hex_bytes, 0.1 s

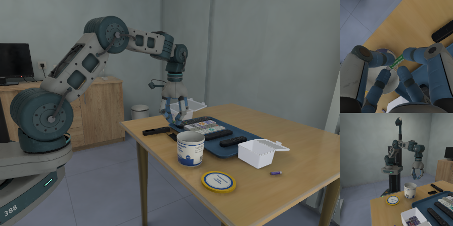R 21 286 836, 0 100 0, 85 0 52, 13, tips 0 -18 154, 29 0 158, 0 15 153, -28 0 158. Camera 443, 0 30 95, 100 -1 0

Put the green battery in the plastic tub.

76B81B803800800800EBE800800800800800800800800800800800800
